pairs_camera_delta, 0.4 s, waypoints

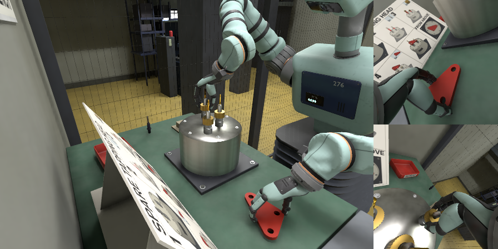R 61 -61 670, 4 89 45, -75 -27 61, 26, tips 13 21 104, 18 60 105, 3 58 105. L 198 211 490, 3 88 47, 99 -8 9, 64, tips 13 -3 105, 18 -79 105, 4 -79 106. Base. Camera 429, -3 -90 -44

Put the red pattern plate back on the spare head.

R: position x=+0 y=-1 z=+1 rotation rx=-2.2 ry=-44.8 rz=-22.6 grip=+8 thumb thumb_x=+0 thumb_y=-5 thumb_z=+0 index index_x=+0 index_y=+4 index_z=+0 middle middle_x=+0 middle_y=+4 middle_z=+0 | L: position x=-1 y=-2 z=+1 rotation rx=-0.1 ry=+0.0 rz=+0.0 grip=-15 thumb thumb_x=+2 thumb_y=-33 thumb_z=-5 index index_x=+0 index_y=+22 index_z=-1 middle middle_x=+0 middle_y=+11 middle_z=-1 | base forward=+0 left=+0 turn_left=+0.0
